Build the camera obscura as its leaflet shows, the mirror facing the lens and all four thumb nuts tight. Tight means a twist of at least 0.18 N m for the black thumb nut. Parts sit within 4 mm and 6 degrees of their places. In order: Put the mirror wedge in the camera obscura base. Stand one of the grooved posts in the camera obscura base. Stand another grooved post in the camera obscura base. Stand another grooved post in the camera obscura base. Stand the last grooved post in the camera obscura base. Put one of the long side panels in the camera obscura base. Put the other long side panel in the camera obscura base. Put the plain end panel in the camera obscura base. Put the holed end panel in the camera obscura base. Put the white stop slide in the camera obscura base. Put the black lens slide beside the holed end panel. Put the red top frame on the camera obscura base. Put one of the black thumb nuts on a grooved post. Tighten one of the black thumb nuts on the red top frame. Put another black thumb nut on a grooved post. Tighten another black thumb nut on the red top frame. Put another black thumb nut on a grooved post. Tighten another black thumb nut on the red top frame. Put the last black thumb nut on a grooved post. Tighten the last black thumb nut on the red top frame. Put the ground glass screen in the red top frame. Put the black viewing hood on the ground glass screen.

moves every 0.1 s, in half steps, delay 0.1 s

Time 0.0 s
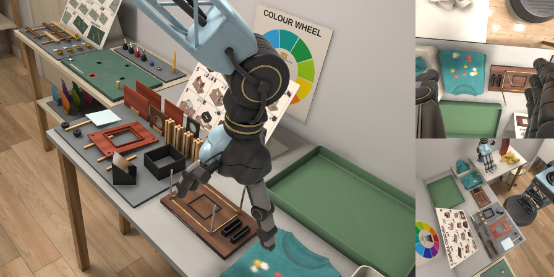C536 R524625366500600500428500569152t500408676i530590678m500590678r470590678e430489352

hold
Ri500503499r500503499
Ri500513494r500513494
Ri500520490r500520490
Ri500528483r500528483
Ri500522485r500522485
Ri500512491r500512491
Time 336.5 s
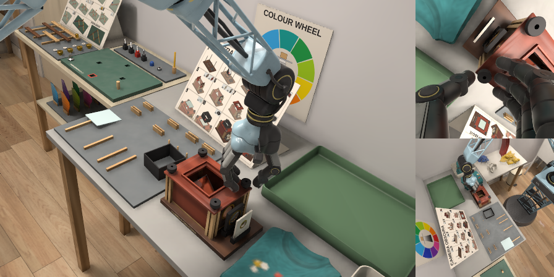C536 R542655421500600500400500502032t500471676i530527678m500527678r470527678e465516369

hold
hold
Rt500501500
Rt500504500i500497500m500496500r500497500
Rt500505500i500496500m500495500r500496500
Rt500505500i500496500r500496500
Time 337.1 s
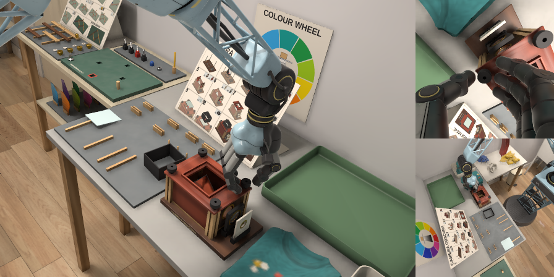C536 R542655421500600501400500490029t500473676i530526678m500525678r470525678e466517367

Rt500504500i500496500m500495500r500496500
Rt500501500i500501500m500501500r500501500
Rt500504499i500499500m500499500r500499500
Rt500508497i500498499m500497499r500498499
Rt500509497i500496499m500495499r500496499
R498502499
R497502501t500509497i500497499m500494498r500497499
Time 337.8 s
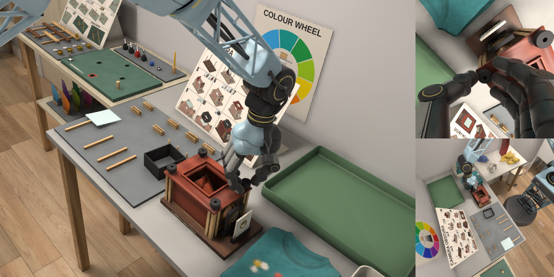C536 R542655421500600501400500490022t500477676i530521677m500522678r470521677e466517367

R497502501500528500500
R497502501500568500500
R497502501498592499500i500499500r500499500
R497502501498598499500
R497502501500598500500
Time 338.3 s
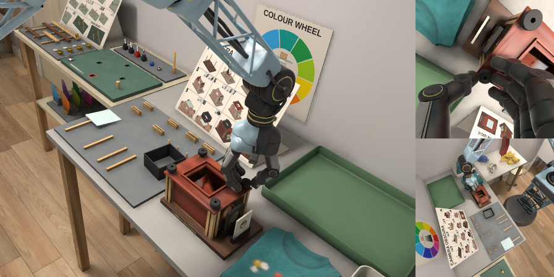C536 R542656421500600500408500540021t500478675i530518676m500522678r470518676e464514376

R498502499500598500500
R497500501499598502500
R497500501499598502500
R499502502500598500500
R499502502500600500500m500493498
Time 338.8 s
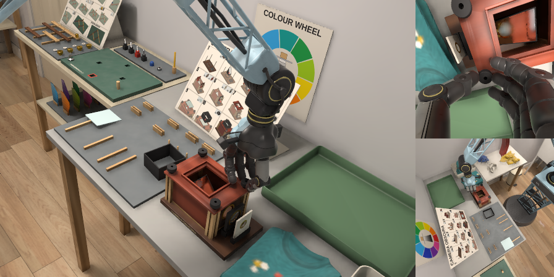C536 R542656421500600500467500594021t500478675i530518676m500522678r470518676e462512385

R499502502500602500500
R499500502500602500500
R499500502500602500500
R499502502500602500500
R501500503498602499500
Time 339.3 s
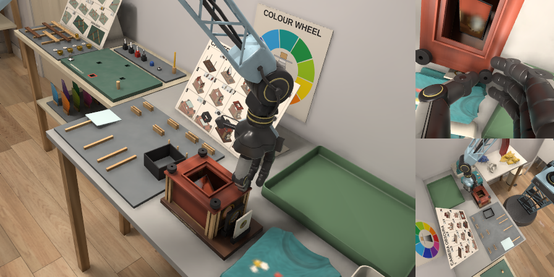C536 R542656421500600500557500582021t500478675i530518676m500522678r470518676e458510397

R502500501498602499500
R502500501500602500500
R502500501500602500500
R502500501500602500500
R502500501500602500500
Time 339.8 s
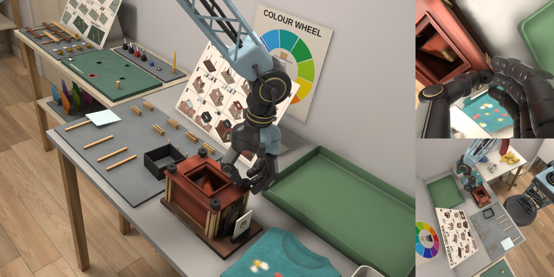C536 R541656421500600500600500491021t500478675i530518676m500522678r470518676e455511412

R503500499500600500500
R503500499498596499500
R500500500498596499500
R501502498500596500500
R501500498500596500500m500492498
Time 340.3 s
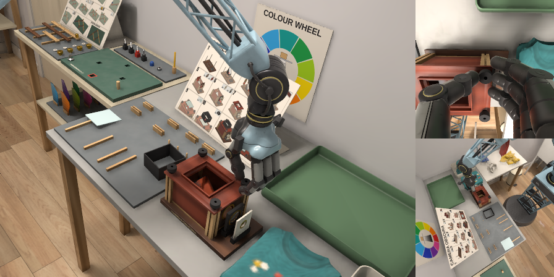C536 R542656422500600500552500415021t500479675i530518676m500523678r470517676e452514425

R501500498500596500500
R501502498499596502500
R501500498499596502500
R499500497498596499500
R499500497498594499500
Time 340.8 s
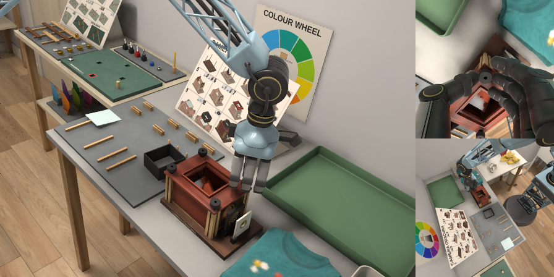C536 R542656422500600501465501407021t500479675i530518676m500522678r470517676e449519436

R498500499500592500500
R499502497499590502500
R499500497499584502500
R498500499500554500500
R498500499
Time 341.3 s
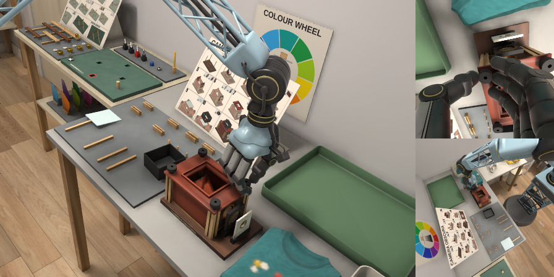C536 R542656421500600500407500462021t500479675i530518676m500522678r470517676e447525445

hold
hold
R498498499t500506498m500494498
R498498499500494500500t500502499m500498499
R498498499500462500500t500499500m500501500
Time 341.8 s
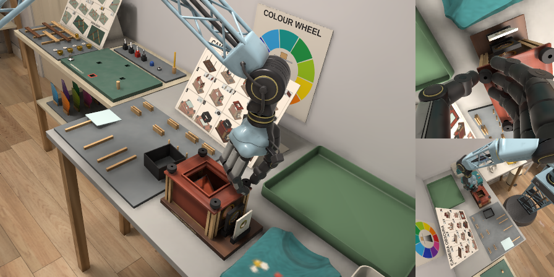C536 R542656421500600501406500465021t500478675i530518676m500522678r470517676e447525445

R496498498500426500500i500501500r500501500
R498498499500410500500t500499500i500502500m500501500r500502500
R498500499500408500500m500502500e507480468
R499498502500406500500t500498499i500504500m500504500r500504500
R500500500500404500500t500497499m500503500r500504500
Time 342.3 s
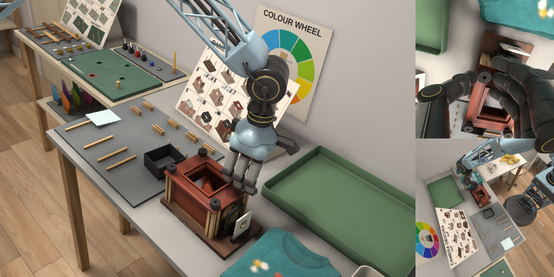C536 R542655421500600500461500408026t500475676i530520676m500525678r470520676e449519436

R501498498500404500500i500503500
R500498500500404500500t500497500i500503501r500503501
R499498502500404500500t500498501i500503501r500503501
R500498500500404500500i500503501r500503501
R499500497500404500500i500503501
